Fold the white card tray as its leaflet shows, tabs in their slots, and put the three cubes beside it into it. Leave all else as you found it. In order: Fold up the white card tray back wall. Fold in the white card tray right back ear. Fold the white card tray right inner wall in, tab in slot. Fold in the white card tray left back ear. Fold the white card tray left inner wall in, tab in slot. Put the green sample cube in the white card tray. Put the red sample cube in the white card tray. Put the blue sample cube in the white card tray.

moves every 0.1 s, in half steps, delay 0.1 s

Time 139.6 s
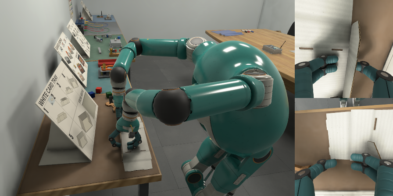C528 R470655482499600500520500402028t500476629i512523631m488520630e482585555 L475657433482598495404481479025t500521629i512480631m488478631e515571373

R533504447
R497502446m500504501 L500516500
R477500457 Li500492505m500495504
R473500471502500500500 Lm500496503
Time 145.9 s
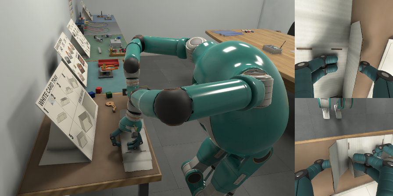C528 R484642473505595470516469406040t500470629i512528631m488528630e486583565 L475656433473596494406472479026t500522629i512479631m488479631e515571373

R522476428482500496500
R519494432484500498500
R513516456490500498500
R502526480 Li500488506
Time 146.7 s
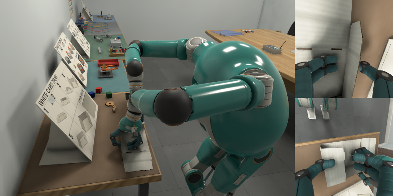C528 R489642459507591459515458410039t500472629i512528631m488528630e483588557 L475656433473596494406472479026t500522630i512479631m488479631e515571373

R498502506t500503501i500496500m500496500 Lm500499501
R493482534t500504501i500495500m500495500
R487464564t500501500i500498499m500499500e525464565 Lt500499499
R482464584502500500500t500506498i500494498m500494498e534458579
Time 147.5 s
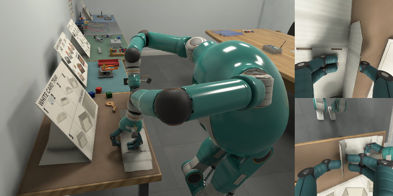C528 R484636487506593464516464408011t500487624i512514626m488515626e496578580 L475656433472596494406472480026t500522630i512479631m488479631e515571373

R489542554510500500500
R493550526t500495501
R498550496t500498500
R507528458494500500500
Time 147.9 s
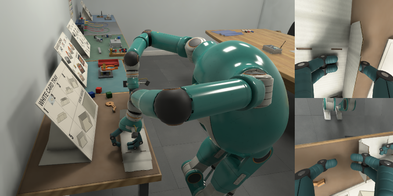C528 R483646493506595468516468407029t500476629i512523631m488522631e498581583 L475656433472596494406472480026t500522630i512479631m488479631e515571373

R512502428486500498500
R514486418486500498500e467516453
R514482420490500498500e465510447
R511492432e469512449 Lt500498498
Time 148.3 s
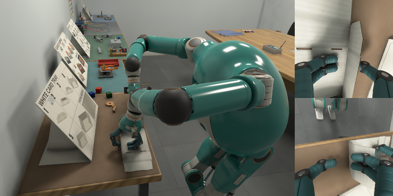C528 R486644476507591460515459410030t500476630i512523631m488522631e491586574 L475656433472596494406472480026t500522630i512479631m488479631e515571373

R509506448498500500500
R505516468
R502518484m500501500 Lm500499500
R500512494 Lt500498499
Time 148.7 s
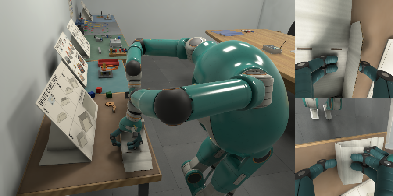C528 R487646468507591459515458410030t500476630i512523631m488522630e488589567 L475656433472596494406472480026t500522629i512479631m488479631e515571373

hold
hold
hold
R498516496516500502500t500505500i500496500m500497501
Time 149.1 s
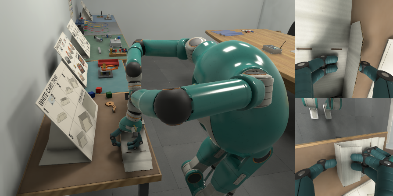C528 R487647468507591459515458411030t500476630i512522630m488523630e488589567 L475656433472596494406472479026t500522629i512479631m488479631e515571373

R498530494532500505500i500495500m500496500
R498534494538500507500t500505500m500495500 Lm500500501
R498532500538500507500t500503500i500502500m500502500
R498526502536500507500t500502500m500503500
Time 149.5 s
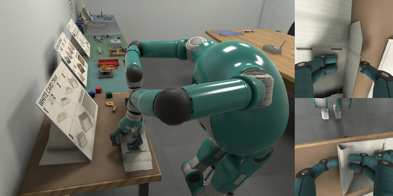C528 R487653468503599483516483403021t500481630i512519630m488519630e482589552 L475656433472596494406472479026t500522629i512479631m488479631e515571373

R498520502532500507500t500502500 L500516498
R498512502520500504500t500503500
Rt500504500
R498500502502500500500
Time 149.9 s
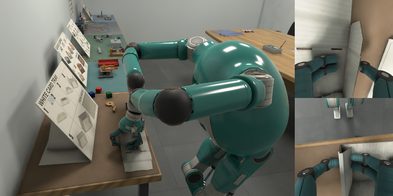C528 R487656469500600499517499401021t500484630i512522630m488523630e480588543 L475656433473596494406472479026t500522629i512479631m488479631e515571373

hold
Rt500502500
R500502502
hold
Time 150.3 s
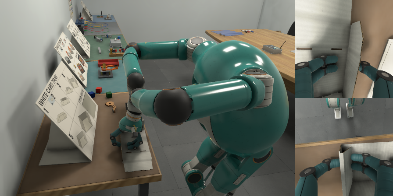C528 R487656469500600499517499401019t500487630i512523630m488523631e480588543 L475656433473596494406472480026t500522629i512479631m488479631e515571373

R498502502t500502500
R498500502502500500500
R498500502
Rt500501500 Lt500497499
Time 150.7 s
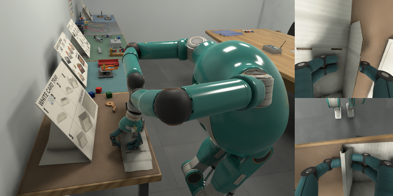C528 R487656469500600500517500401018t500488630i512523631m488523631e480588543 L475656433473596494406472480026t500522629i512479631m488479631e515571373

R498502502
Rt500501500
R498500502t500502496i500495498m500495498
R498500502502500500500t500509492i500489495m500489495 Lm500499500
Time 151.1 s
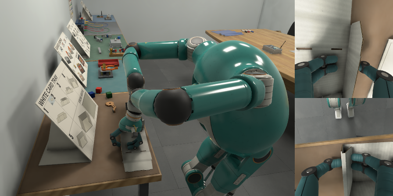C528 R487656470500600500517500401016t500489629i512522630m488523630e480588543 L475656433473596494406472480026t500522629i512479631m488479631e515571373

Rt500513489i500484493m500484493 Lt500498499m500499500
Rt500512492i500486493 Lm500499500
R498500502t500512492i500487494 Lm500501500
Rt500511495i500492498m500492498 Lm500500501
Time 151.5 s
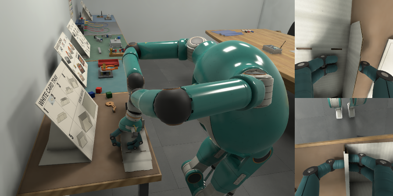C528 R486656470500600501517501401003t500494625i512514627m488514627e480588543 L475656433473596494406472480026t500522629i512479631m488479631e515571373

R500498498t500511494m500492497 Lm500501500
R500498498500500500500t500512493i500490496m500490496 Lm500500499
Rt500513492i500489495m500489495 Lm500500499
Rt500513491i500488494m500488494 Lm500499500
hold
L498498500500500498500t500500499i500487506m500498500
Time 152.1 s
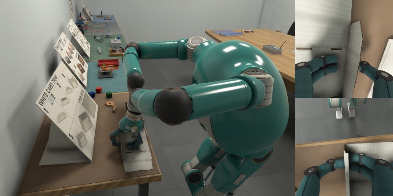C528 R486656470500600501517501401002t500495627i512514629m488514629e480588543 L475656433473596494406472480026t500522629i512479631m488479630e515571373

L500486498502504490500t500501499i500486506m500498500
L500474498506508482500
L500448500506512478500t500498499i500488502m500501500
L502432506504518478500t500492497i500503498m500506498
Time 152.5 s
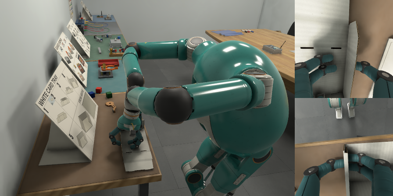C528 R486656470500600501517501401002t500495627i512514629m488514629e480588543 L476652433483599497403483483034t500523629i512466636m488477630e516567372

R500502502 L502452516504536490500t500486494i500513495m500511496
L502480522504554502500t500485492i500522492m500514493
L501492524504562506500t500490495i500515495m500510495e502496498
L499494524504564506500t500513506i500497498m500490504
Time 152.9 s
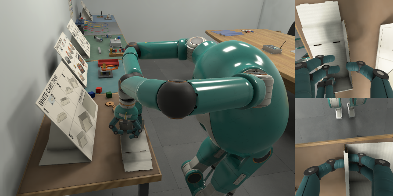C528 R486656470500600501517501401001t500495627i512514629m488514629e480588543 L476643437489599504402489514008t500509622i512479631m488489625e517565371

L499494524506564508500t500517508i500496500
L499496526506564508500
L499494524504564506500
L499494524504564506500
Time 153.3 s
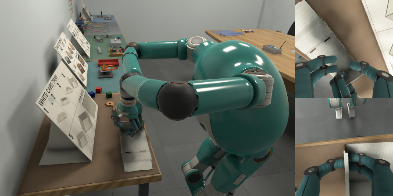C528 R486656470500600501517501401001t500495627i512514629m488514629e480588543 L476642443489598513421483558029t500523629i512477630m488478630e517567371

L499494524506564508500
L501494524506564508500e496506504
L499494524506564508500
L497494530506560506500
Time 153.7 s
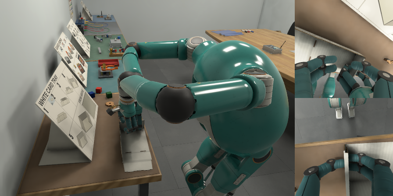C528 R486656470500600501517501401001t500495627i512514629m488514629e480588543 L476640448492597522459477588030t500524629i512477630m488477630e516569372

L495498554516538500500
L488502580526516493500
L486504594532504489500
L486504592532498489500
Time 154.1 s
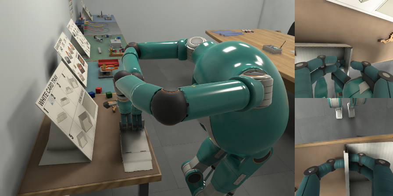C528 R486656470500600501517501401001t500495627i512514629m488514629e480588543 L475640463501593537480464591030t500524630i512477630m488477630e511576379

L491502556520498492500
L498500518
hold
L500502498
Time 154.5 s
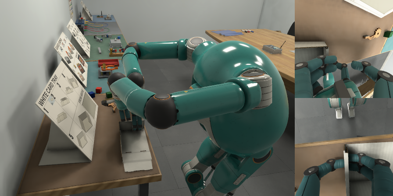C528 R486656470500600501517501401001t500495627i512514629m488514629e480588543 L473640473505588548478454586030t500524630i512477630m488477630e510580382

Rt500512491i500488494m500488494
Rt500509494i500491496m500491496 L498512496
Rt500506497i500494498m500494498 L500520494500500502500
Rt500504498i500496499m500496499 L500522494
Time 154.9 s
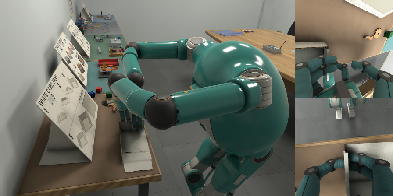C528 R486656470500600501517501401002t500495627i512514629m488514629e480588543 L473642472504588548478454586030t500524630i512477630m488477630e510582382

Rt500503499i500497499m500497499 L500518494
Rt500502499 L500518492i500499501e502500498
Ri500498499m500498499 L500522492
Rt500501500 Li500495504
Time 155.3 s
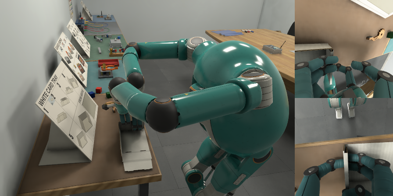C528 R486656470500600501517501401002t500495627i512514630m488514630e480588543 L474644471503588547478454586028t500524629i512482627m488478630e510582381

Rm500498499 Li500493505
Ri500498499 Li500490506m500497502
Li500489507
Li500488508m500496503
Rt500501500m500499499 L498516498500500498500i500487508
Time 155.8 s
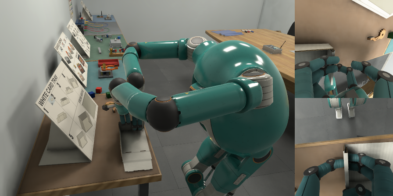C528 R487656470500600501517501401003t500494628i512515630m488515630e480588543 L474645471503588547478455586026t500524630i512483627m488479630e510581381

Ri500499499 Li500485508m500496502
L498516498i500485508m500496502
R500502498t500501500i500499500m500499500 L498512498i500484508m500496502
R500502496t500499500i500501500m500501500 L498510498i500483508m500496502
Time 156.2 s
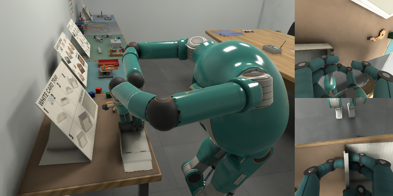C528 R487656470500600501517501401003t500494628i512515630m488515630e480588543 L474644471503588547478455587028t500524630i512482629m488478631e510581381

R500502496t500498500i500502500m500502500 L500510498i500483507
R502502494t500496500i500504500m500504500 Li500483506m500498500
R502502494t500495500i500505500m500505500 Li500483505m500500499
R500500494t500482502i500512500m500512500 Lm500501499
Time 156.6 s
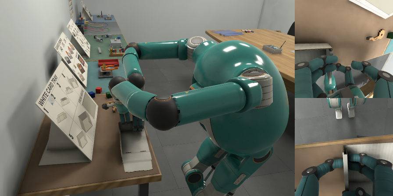C528 R487656469500600501517501401011t500490628i512518630m488518630e480588542 L473643471503588547478455587031t500524629i512479631m488475632e510581381

R500500494t500475501i500512500m500512500 Li500483505m500502499
R500500494t500482501i500507500m500507500 Lm500502499
R500502496t500493500 Li500483505
R500502496
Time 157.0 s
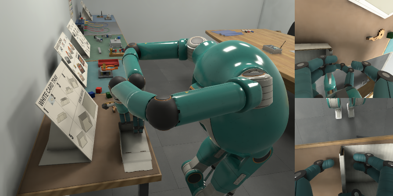C528 R488656468500600501517501401042t500469629i512528630m488528630e480588541 L473643471503588547478455586030t500524630i512478631m488476631e510581381

R500502496t500502500
R500500496
R502500494498500500500
R502502494
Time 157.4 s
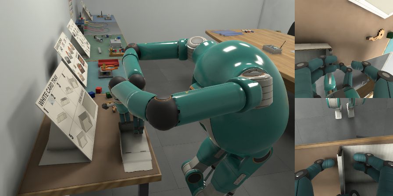C528 R488656467500600500517500401040t500471629i512528630m488528630e480589541 L473643471503588547478455586030t500524630i512478631m488477631e510581381

R506508498 Li500483504
R508512500
R506510500 Li500483504
hold
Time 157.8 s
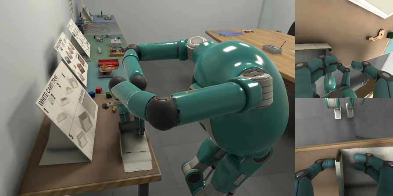C528 R489658467500600500517500401040t500471629i512528630m488528630e480590541 L473643471503588547478455586031t500524630i512477630m488477631e510581381

Ri500500501m500500501
Li500484505
hold
R498508502
R498514502 Li500485505
hold
Ri500501502m500501502
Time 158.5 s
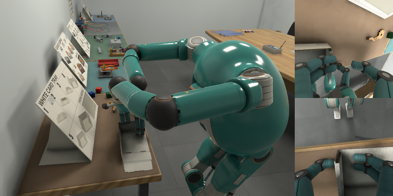C528 R489658467500600499517499401039t500471629i512527629m488527629e480590541 L473643471503588547478455586031t500524630i512476630m488477631e510581381

Li500485506
Rm500502503
R498512502i500502503 L500514496
R498516502 L498502496
R498520504 L498488496500500500500i500486506
R498522504m500503504 L496478496
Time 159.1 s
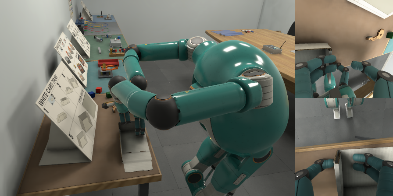C528 R489658467500600498517498401039t500471629i512527629m488527629e480590541 L473642471503588546478455587034t500524630i512471634m488477631e510580381

Rt500500501i500503504 L496474490500500502500i500492502
Ri500504504m500504504 L499480458488500504500i500508496
Rm500505504 L502490420476500507500i500512495
Ri500505504 L502494404472502509500i500511495
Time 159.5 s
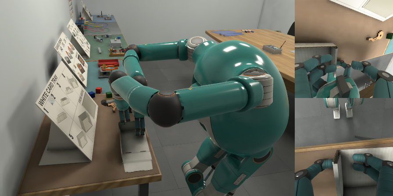C528 R489658467500600498517498401038t500471629i512526629m488526629e480590541 L473638461500592538480463590034t500524629i512471633m488477631e513574376

Rm500506505 L502496402470502507500i500506497
Ri500506505 L500500402472502503500i500503499
L498504404476502501500
Ri500506505m500507505 L498508402482500500500e529482465
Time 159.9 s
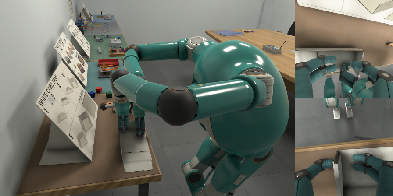C528 R489658467499600498517498401038t500471629i512527630m488527630e480590541 L474637439497598519482481597031t500524630i512476631m488477631e519569368

Ri500507505 L496510402484500498500
L494512402484500498500
Rm500508505 L492512402484500498500
Rt500499501i500508505 L494512402484500498500
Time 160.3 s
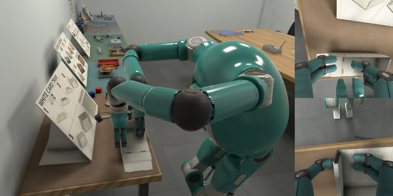C528 R489658467500600498517498401038t500471629i512527630m488527630e480590541 L473639417498600507482493598031t500524630i512477631m488477631e525567360

L494512408486500498500
Rm500508506 L495506446492500498500
Ri500508506m500509506 L498502482
Ri500509506
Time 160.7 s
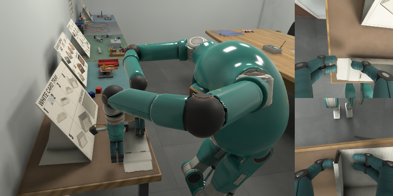C528 R489658467500600498517498401038t500471629i512527630m488527630e480590541 L473641404499600501482499598031t500524630i512477631m488477631e529567356

hold
Rm500509506 L496502500
Rt500499501m500510506
Ri500509506 L498516500
Ri500510506 L502540498e496510502
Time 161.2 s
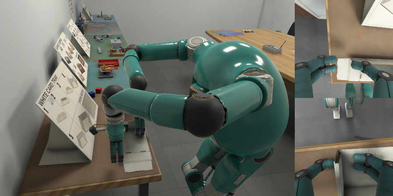C528 R489658467499600498517498401039t500471630i512527630m488527630e480590542 L473642404499600501482499598031t500524630i512477631m488477631e529567357

Ri500510505 L504558498
Rm500510505 L504562498500498500500
Rt500499500 L516550498
Rm500511505 L540526503
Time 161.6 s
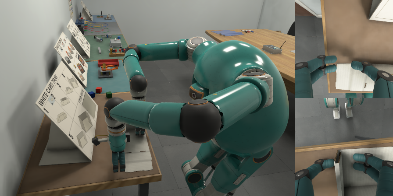C528 R489658467500600498517498401039t500471630i512528630m488528630e480590542 L476654404500600500481500598031t500524630i512477631m488477631e528572356

Ri500510505 L552508513
Rt500499500 L549504525
Ri500510505 L535502537
L517502548
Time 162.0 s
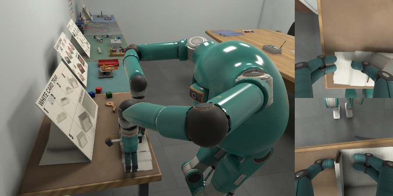C528 R489658467500600498517498401040t500470630i512528630m488528630e480590542 L486655409499600500481500598030t500524630i512477631m488477631e531572354

L499502554
L481502550e463500535
Ri500510505m500511505 L467500537
L459500525
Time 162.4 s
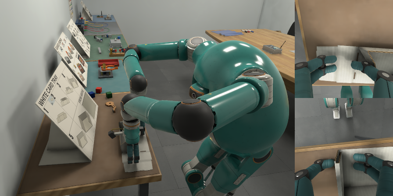C528 R489658467500600498517498401041t500470630i512528630m488528630e480590542 L483655420499600500481500598030t500524630i512477631m488477631e523572362

R500522500 L466502511
Rt500501500i500510505 L482502504
hold
hold
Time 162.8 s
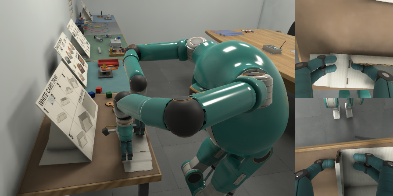C528 R489658467500600498517498401040t500471630i512528630m488528630e480590542 L479655422499600500481500598030t500524630i512477631m488477631e521573364

L527500471504500500500t500505500i500495500m500495500
L555498443506500500500
R500522500i500510505 L563500433510500502500
L557504437514500502500
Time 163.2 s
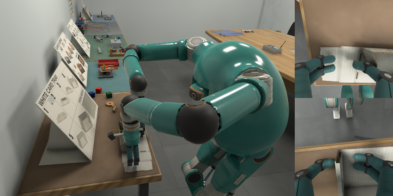C528 R489658467500600498517498401040t500471630i512528630m488528630e480590542 L489654412498600505481495598039t500529630i512473631m488472631e532572353

L535510457510500500500
L510514478
L498516492
L498516500
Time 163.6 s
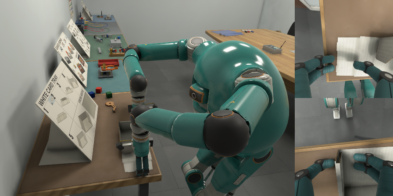C528 R489658467500600498517498401040t500471630i512529631m488529630e480590542 L493657406498600509481491598040t500529629i512472631m488472631e540572348

L496510510e488500508
L494504516e484496512
L496502512
Lm500501500
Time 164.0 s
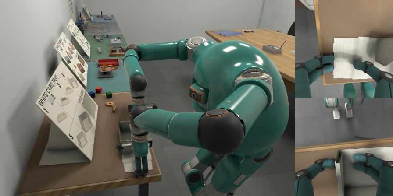C528 R489658467500600498517498401040t500471630i512528630m488528630e480590542 L493658408498600509481491598042t500529629i512471631m488470631e537572349

L500502502
Li500501500m500503500
Rm500510505
Lm500504499
Ri500509505
L498502504m500505499
L498502506i500502499
Lm500506499
hold
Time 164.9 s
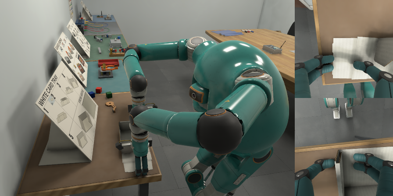C528 R489658467500600498517498401040t500471630i512528630m488528630e480590542 L493658409498600508482491598042t500529629i512471631m488470631e537572349

hold
L498498506m500507498
L498492506i500503499
L498484508506498500500m500508498
L498480510510498502500
L498476514512500502500i500504499m500509498
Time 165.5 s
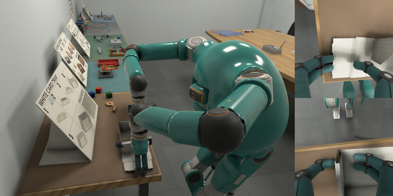C528 R489658467500600498517498401040t500471630i512528630m488528630e480590542 L492655409497599511481488597042t500529629i512470631m488470631e539571348

L498474516512500502500
Ri500510505 L498484514i500505499
L500496510504500500500m500510497
hold
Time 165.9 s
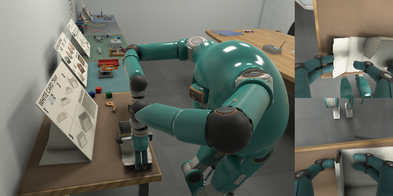C528 R489658467500600498517498401040t500471630i512528630m488528630e480590542 L492651410496599516481484597041t500529629i512471630m488471631e540570347

Li500504499m500509498
hold
Li500503500
L500504508504500500500
